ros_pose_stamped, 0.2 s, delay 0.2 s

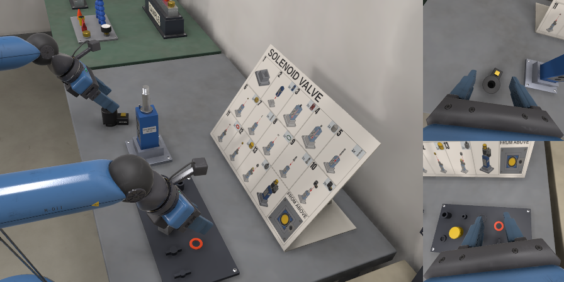R 529 -209 80, 60 7 -80, 16 -99 3, 44. L 477 269 82, 64 -1 -77, -2 -100 0, 74. Base. Camera 284 -674 709, 38 68 -63, 90 -44 7
right_pose: {position: {x: 0.5285, y: -0.2089, z: 0.0796}, orientation: {x: -0.944, y: -0.083, z: -0.320, w: 0.012}}
right_gripper: {position: 0.0444}
left_pose: {position: {x: 0.4766, y: 0.2688, z: 0.0816}, orientation: {x: 0.940, y: -0.008, z: 0.342, w: 0.001}}
left_gripper: {position: 0.0740}
base: {forward: 0.0000, left: 0.0000, turn_left: 0.000}

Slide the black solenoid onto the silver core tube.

right_pose: {position: {x: 0.5283, y: -0.2188, z: 0.0514}, orientation: {x: -0.938, y: -0.059, z: -0.340, w: 0.019}}
left_pose: {position: {x: 0.4769, y: 0.2689, z: 0.0814}, orientation: {x: 0.940, y: -0.008, z: 0.342, w: 0.001}}
base: {forward: 0.0001, left: 0.0001, turn_left: 0.000}
